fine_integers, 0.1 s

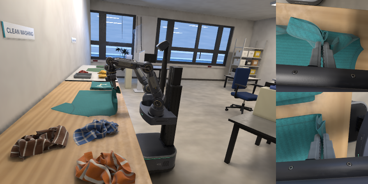R 475 -250 870, -29 0 -96, -96 -1 29, 5. L 476 222 982, -21 0 -98, 1 100 0, 3. Base. Camera 559 1493 1318, -21 -94 -28, -98 20 7
47538,-24969,87010,20742,-20564,-3035,482,47574,22230,98161,-205,-29288,-30,348,0,0,0

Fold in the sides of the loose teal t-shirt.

47516,-24974,86967,20745,-20568,-3032,683,47577,22236,98139,-223,-29306,-22,77,-3,-4,-1
